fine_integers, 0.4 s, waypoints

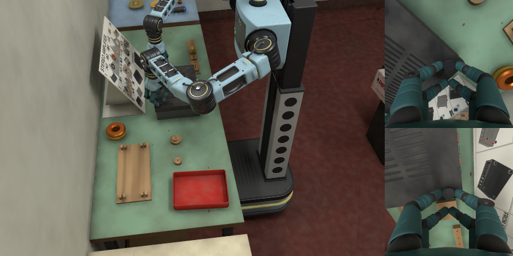R 465 -152 918, 0 1 -100, 99 -17 0, 19, tips 19 -18 131, 19 17 131, -19 7 127, -19 -7 127. L 480 90 919, -1 0 -100, 75 67 0, 19, tips 18 18 131, 19 -17 131, -19 -7 127, -19 7 127. Base. Camera 414 1321 2030, -4 -68 -73, -99 10 -4
46473,-15214,91836,-23948,-20245,-23,1872,1861,-1777,13076,1857,1715,13102,-1857,678,12721,-1857,-691,12714,47964,9040,91889,-12809,-28627,28,1892,1837,1790,13064,1857,-1722,13085,-1857,-734,12716,-1857,702,12711,0,0,0

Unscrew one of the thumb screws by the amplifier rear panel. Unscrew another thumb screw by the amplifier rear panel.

48257,-14425,91879,-9779,-29862,-48,406,1850,-1084,12810,1857,395,12575,-1857,508,12636,-1857,-518,12629,48540,10949,91930,3815,-31144,-49,413,1866,1112,12778,1857,-323,12568,-1857,-609,12673,-1857,579,12668,-8,-3,0
